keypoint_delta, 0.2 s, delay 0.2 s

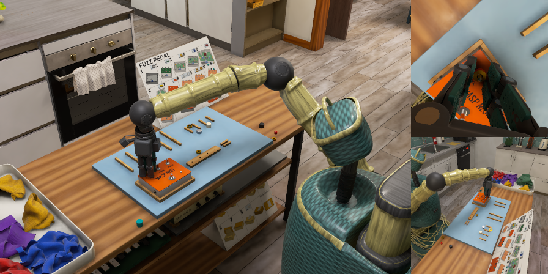R -202 997 1252, 0 100 0, 16 0 99, 21. Base. Camera 1080, 0 57 83, 100 0 0

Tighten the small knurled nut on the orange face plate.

R500501500535499511464499490 B500500500
